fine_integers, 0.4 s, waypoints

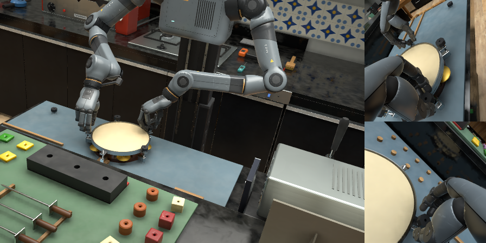R 497 -230 82, -1 0 -100, 99 11 -1, 31, tips 17 23 124, 26 70 124, 6 71 125, -13 40 66. L 374 -38 80, 1 2 -100, -57 82 1, 18, tips 16 -29 124, 25 -63 124, 6 -63 124, -13 -40 58. Base. Camera 1590 373 815, -85 -20 -48, -30 94 14
49743,-22956,8223,-20864,-23373,142,3125,1675,2257,12375,2564,7011,12436,560,7055,12511,-1308,3989,6628,37399,-3767,7963,-9292,29855,267,1804,1630,-2872,12363,2498,-6308,12412,560,-6345,12400,-1326,-4008,5850,0,0,0

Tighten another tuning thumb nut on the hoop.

49746,-23229,8210,-11705,-28996,72,3120,1682,2264,12382,2607,7013,12435,560,7061,12508,-1319,3999,6604,37284,-3647,7939,2927,31291,272,321,1753,-3860,12108,2498,-5962,12319,560,-5929,12295,-1326,-4110,5765,-9,-2,4
